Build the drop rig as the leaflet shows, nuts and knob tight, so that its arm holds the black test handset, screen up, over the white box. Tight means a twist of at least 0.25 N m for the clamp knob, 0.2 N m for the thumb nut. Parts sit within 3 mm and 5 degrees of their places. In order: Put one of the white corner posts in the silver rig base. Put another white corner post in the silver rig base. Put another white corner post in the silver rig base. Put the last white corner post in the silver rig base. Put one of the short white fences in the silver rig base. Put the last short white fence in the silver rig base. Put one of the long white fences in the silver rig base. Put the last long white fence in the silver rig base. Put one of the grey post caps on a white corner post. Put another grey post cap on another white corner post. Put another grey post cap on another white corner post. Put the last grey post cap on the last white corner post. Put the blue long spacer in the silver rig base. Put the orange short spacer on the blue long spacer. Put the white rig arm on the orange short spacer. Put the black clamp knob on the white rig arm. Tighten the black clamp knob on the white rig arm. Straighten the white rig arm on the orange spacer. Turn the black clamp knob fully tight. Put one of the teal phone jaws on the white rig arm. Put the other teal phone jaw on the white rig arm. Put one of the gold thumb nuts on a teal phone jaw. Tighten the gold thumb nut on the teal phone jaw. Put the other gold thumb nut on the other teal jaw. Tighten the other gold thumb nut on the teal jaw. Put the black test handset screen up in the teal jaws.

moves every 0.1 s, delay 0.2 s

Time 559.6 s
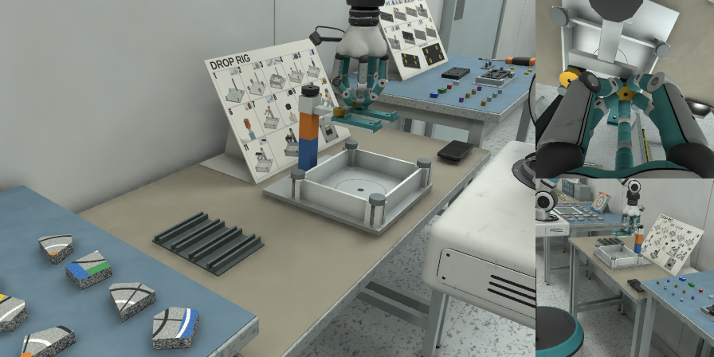C526 R547571490500600500599500515020t500482646i518493646m511516645r490513646l485496646e581458410

R500498501501552500500
R501498501501545500500r509489492l511500494
R501498501501535500500
R501498500500521500500
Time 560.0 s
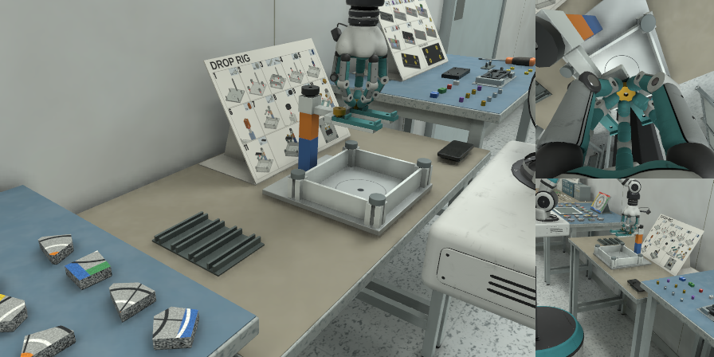C526 R546571491500600500581500441020t500482646i518494646m510516645r489513647l485496646e581458410

R501498500500508500500
hold
Rt499508496r509490493l510500495
Rt499507496i489505494m497494496l509500495
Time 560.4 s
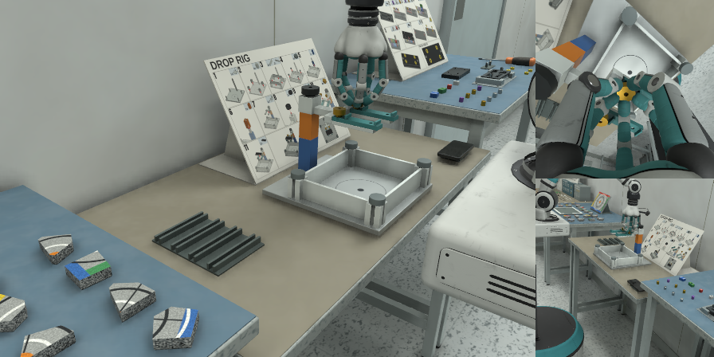C526 R546571491500600500556500417020t500482646i518494646m510516645r489513646l485496646e581458410

Rt500503498i495502497m499497498r504496497l504500498
Rt500499500i501500500m500500501r499500500l500500499
Rm500501500l499500500
Rt500499500m500501500r500501500
Ri501500500m501501500
Rt500498500i502499500m502501500r500501500l499499500
Rt500495500i504499500m504504500r497504499l495498500
